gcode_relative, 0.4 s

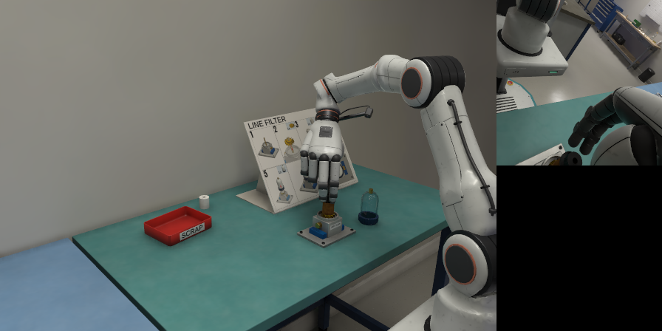R 524 -117 128, -2 2 -100, -57 82 3, 38, tips 22 37 176, 34 96 178, 9 96 178, -14 57 94, -30 55 84. Base. Camera -217 821 614, 71 -62 -33, -66 -76 0

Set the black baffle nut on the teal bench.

G91 G1 X0.1 Y0.4 Z-0.2 A0.1 B0.0 C-0.3 S35.0
M100 (thumb) 0.0 2.9 0.0
M100 (index) 0.0 -4.0 0.0
M100 (middle) 0.0 -3.0 0.0
